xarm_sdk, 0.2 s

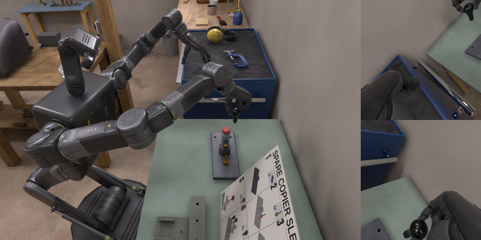R 624 162 1012, 0 -1 -100, 78 63 -1, 16, tips 14 26 124, 15 69 125, 6 45 62, -10 43 56, -22 42 51. L 392 430 1058, 0 0 -100, -100 0 0, 96, tips 15 12 123, 21 -106 124, 4 -106 125, -13 -107 122, -28 -104 102. Base. Camera 681 -625 1617, -26 72 -64, 95 30 -6
right.set_servo_cartesian([624.5, 161.9, 1012.2, -179.7, 0.3, 129.0])
right.set_gripper_position(138)
right.move_thumb(14.3, 26.2, 123.9)
right.move_index(15.0, 68.6, 125.0)
right.move_middle(6.5, 45.0, 62.3)
right.move_ring(-10.0, 43.1, 55.7)
right.move_little(-21.8, 41.6, 51.1)
left.set_servo_cartesian([392.4, 430.3, 1057.9, 179.9, -0.1, -90.0])
left.set_gripper_position(850)
left.move_thumb(15.1, 12.0, 123.1)
left.move_index(21.1, -105.7, 124.2)
left.move_middle(4.0, -106.2, 125.3)
left.move_ring(-12.6, -106.9, 121.5)
left.move_little(-28.1, -104.4, 102.2)
base.move(0.0, 0.0, 0.0)

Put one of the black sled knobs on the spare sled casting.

right.set_servo_cartesian([616.1, 191.5, 963.4, -179.6, 0.2, 132.0])
right.set_gripper_position(2)
right.move_thumb(15.8, 42.0, 119.9)
right.move_index(17.2, 52.9, 120.7)
right.move_ring(-10.2, 43.3, 55.5)
right.move_little(-21.4, 41.6, 51.1)
left.set_servo_cartesian([393.0, 430.3, 1057.9, 179.9, 0.0, -90.0])
base.move(0.0, -0.1, 0.0)
